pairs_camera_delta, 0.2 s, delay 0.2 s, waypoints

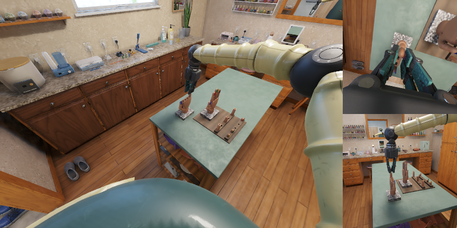R 119 -159 823, -5 66 75, 70 56 -45, 16. Base. Camera 685, 0 -70 -72

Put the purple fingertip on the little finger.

position x=+1 y=+7 z=+7 rotation rx=-0.1 ry=+0.4 rz=+0.3 grip=-7 | base forward=+0 left=+0 turn_left=+0.0
